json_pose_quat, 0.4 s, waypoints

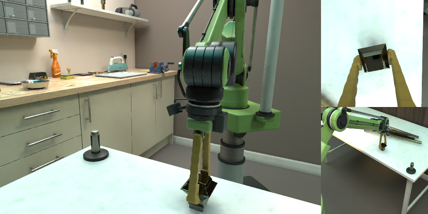R 586 729 48, 0 0 -100, -71 -70 0, 61. Camera 791 1127 332, -27 -93 -24, -96 27 1
{"arm": {"position": [0.586, 0.729, 0.048], "rotation": [0.002, -0.923, 0.385, 0.002], "gripper": 0.061}}

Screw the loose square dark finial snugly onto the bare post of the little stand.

{"arm": {"position": [0.599, 0.712, 0.094], "rotation": [0.001, -0.929, 0.370, 0.002], "gripper": 0.046}}
